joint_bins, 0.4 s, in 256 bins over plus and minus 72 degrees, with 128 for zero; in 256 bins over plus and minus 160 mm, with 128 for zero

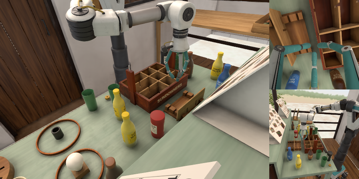R joints 56 54 -69 111 69 -90 -65, 524 -275 128, -1 0 -100, -47 88 1, 21, tips 0 -17 200, 15 9 199, -15 9 199. Torso joints 493. Base. Camera 697 -929 566, -44 67 -60, 87 48 -9

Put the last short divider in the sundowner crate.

132 127 126 118 130 130 92 32 128 128 128 128 128 128 128 128 128 128 128 128 128
